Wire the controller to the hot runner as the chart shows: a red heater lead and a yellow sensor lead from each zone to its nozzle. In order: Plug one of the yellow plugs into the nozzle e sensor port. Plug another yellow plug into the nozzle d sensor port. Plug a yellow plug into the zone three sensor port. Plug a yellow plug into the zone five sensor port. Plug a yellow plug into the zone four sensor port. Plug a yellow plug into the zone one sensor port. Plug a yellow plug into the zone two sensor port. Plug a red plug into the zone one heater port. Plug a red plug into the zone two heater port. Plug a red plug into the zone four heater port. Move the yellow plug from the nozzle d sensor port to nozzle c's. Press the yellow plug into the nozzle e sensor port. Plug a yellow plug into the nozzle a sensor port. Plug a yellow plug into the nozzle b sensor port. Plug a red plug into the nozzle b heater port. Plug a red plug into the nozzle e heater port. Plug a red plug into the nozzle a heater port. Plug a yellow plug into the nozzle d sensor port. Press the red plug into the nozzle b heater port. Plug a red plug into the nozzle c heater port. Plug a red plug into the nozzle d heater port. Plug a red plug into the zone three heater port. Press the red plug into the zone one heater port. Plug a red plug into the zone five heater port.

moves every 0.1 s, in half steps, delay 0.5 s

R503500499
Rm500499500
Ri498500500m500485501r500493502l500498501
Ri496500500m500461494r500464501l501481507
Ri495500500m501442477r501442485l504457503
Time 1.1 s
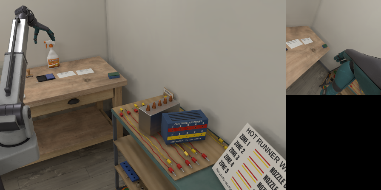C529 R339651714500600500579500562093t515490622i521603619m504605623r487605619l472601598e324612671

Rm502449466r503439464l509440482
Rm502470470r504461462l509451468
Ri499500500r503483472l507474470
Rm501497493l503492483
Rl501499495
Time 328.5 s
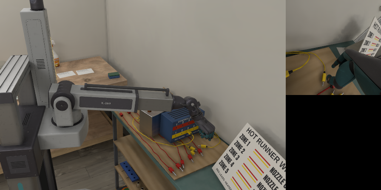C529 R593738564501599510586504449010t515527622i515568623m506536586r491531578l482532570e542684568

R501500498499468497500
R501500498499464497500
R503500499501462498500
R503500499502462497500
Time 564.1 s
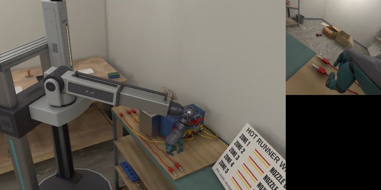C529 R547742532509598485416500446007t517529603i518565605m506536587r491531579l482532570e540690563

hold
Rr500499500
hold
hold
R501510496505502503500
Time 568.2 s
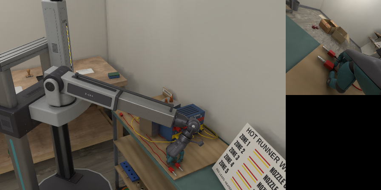C529 R547756531500600500414500450003t517532604i518564605m506536587r491531578l482533570e546701555

R501502498t501506496i501494496m500500498r500500498l501499499
Rt502514490i503486489m500498496r500499496l501499497
Rt503520484i505481483m500498496l502499496
R499502497t503520485m500498496r500499496l502499496
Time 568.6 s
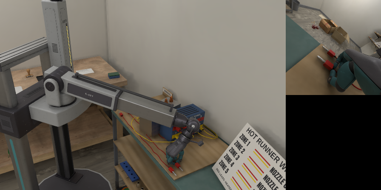C529 R547756531500600500414500450000t517537604i519557604m506536587r491531578l482533570e546701555

R499502497t503520486i504482485m500498496r500499496l502500496
Rt503520486m500499496r500499496l501499496
R500504500t504521485i505481484m500499496r500499496l501499496
R501504498t504522484i505481483m500499496r500499496l500499496
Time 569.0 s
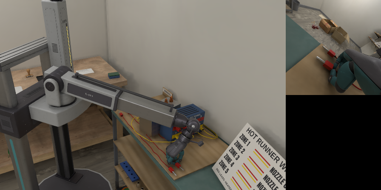C529 R547757531500600500414500450000t518539603i520554603m506536585r491531577l482532569e546702555

R501502498m500499496r500499496
Rm500499496r500499496l500500498
Rm501499496r500500496l500501498
Ri505481483m500500496r500500496
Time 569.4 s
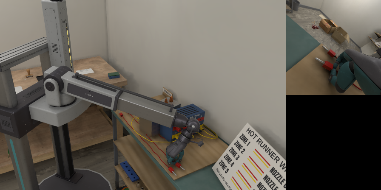C529 R547757531500600500414500450000t517540603i520553602m506533581r491530573l483531564e546702555

Rt504518486i504483485m500500497r500500496l500501499
Rm500500497
Rt504520485i504482484m500500498r500500497l501500500
hold
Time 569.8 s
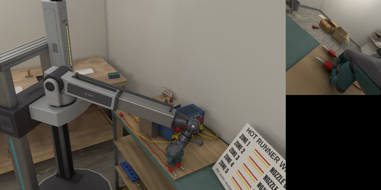C529 R547757531500600500414500450000t516540603i520553602m506532575r492528569l483530559e546702555

Rt505520484i505482483
hold
hold
R499496497
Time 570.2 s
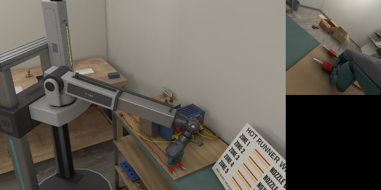C529 R547757531500600500414500450000t517543602i520551601m507532572r492528565l483531557e546702555

R499490497
R499486497
R499488497
hold
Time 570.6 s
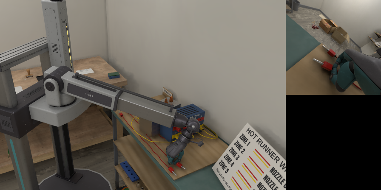C529 R547757531500600500414500450000t517543602i520551602m507532570r492528564l483531556e546702555

R501498498
hold
hold
R501500496
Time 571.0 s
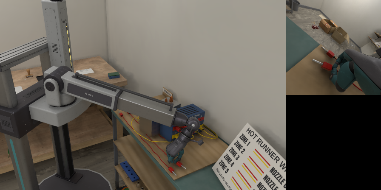C529 R547755531500600500414500450000t517543602i520551602m507532570r492528564l483531556e545700555

R502500494
R503500492
R504500491
R504500491
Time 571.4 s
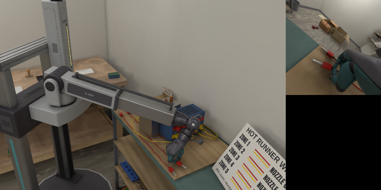C529 R547754531500600500414500450000t517543602i520551602m507532570r492528564l483531556e545700555

R505500489
R506500487
R506500487
R506498487
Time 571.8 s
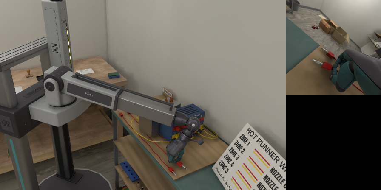C529 R547754531500600500414500450000t517543602i520551602m507532570r492528564l483531556e546700555

R507498486t506521482i505481481
R508500488t507523481
R507500486i505480481
R507500486
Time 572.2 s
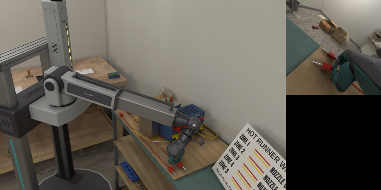C529 R548754530500600500414500450000t516543602i520551602m507532570r492528564l483531556e546700554

R506500487i505480480
R501502498t508523480
R499500497
hold
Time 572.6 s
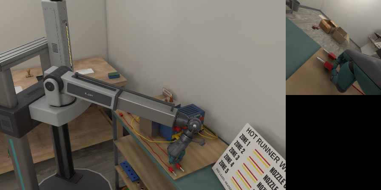C529 R549754529500600500414500450000t514542604i520551603m507532570r492528564l483531556e547700553

R502500497
hold
hold
R488478497500506500500
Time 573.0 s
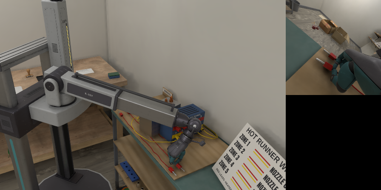C529 R549754528500600500414500450000t514542604i520551603m507532570r492528564l483531556e547700552

R472460498497512498500
R449458497495518497500
R431466492496526495500
R420476482497532493500
R415486476497534493500
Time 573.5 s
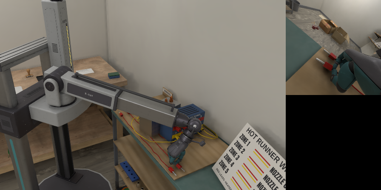C529 R548754528500600500413500450000t514542604i520551603m507532570r492528564l483531556e547700552

R415494479500536493500
R417500487503536492500t508524480
R416504496502534494500
R412506501502534494500
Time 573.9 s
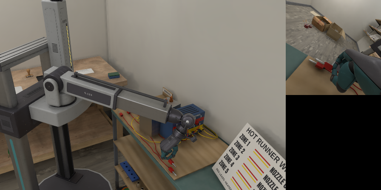C529 R536746527504600496406502465000t514542604i520551603m507532570r492528564l483531556e538692551

R416510506504534493500
R414514512504536493500
R414518519504534493500
R417522526507532493500
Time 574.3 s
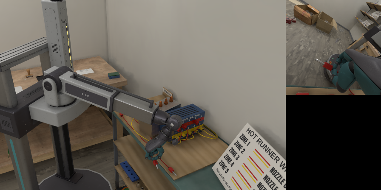C529 R518745524509599495401509492000t514542604i520551603m507532570r492528564l483531556e520689543

R435520524506526494500
R454516517504518498500
R479510510503508499500
R494504501
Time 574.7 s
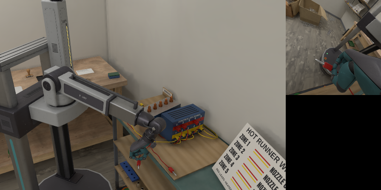C529 R499747526514599493403514518000t514542604i520551603m507532570r492528564l483531556e501690540

hold
hold
hold
R498500496
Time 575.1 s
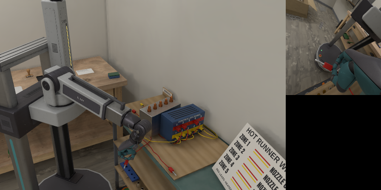C529 R486751531516598494408517535000t513542604i520551603m507532570r492528564l483531556e485692541

R494500494
R494500494
R494500494
R493500493
R492500494
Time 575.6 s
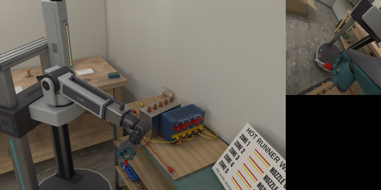C529 R486751531516598494408517535000t513542604i520551603m507532570r492528564l483531556e484692541

R492500494
R493498493
R493498493
R493500493
